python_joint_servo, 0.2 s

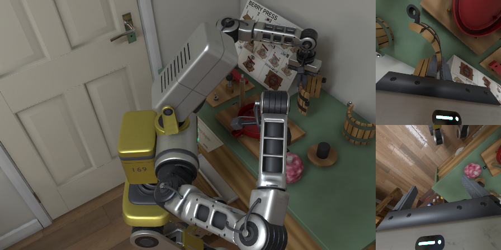R joints 120 43 -71 111 -52 115 -99, 301 -160 371, 0 0 -100, 0 100 0, 110. L joints 110 53 -114 74 -77 86 72, 513 379 159, 0 0 -100, -81 59 0, 8. Torso joints 331. Base. Camera 166 -804 1198, -7 69 -72, 100 1 -9
right.servo_j([2.098, 0.747, -1.247, 1.943, -0.901, 2.009, -1.724])
right.gripper.move(0.110)
left.servo_j([1.925, 0.931, -1.993, 1.300, -1.335, 1.498, 1.262])
left.gripper.move(0.008)
torso.move(0.331)
base.move(0.000, 0.000, 0.000)

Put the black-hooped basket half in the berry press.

left.servo_j([1.933, 0.962, -1.979, 1.360, -1.350, 1.508, 1.127])
left.gripper.move(0.000)
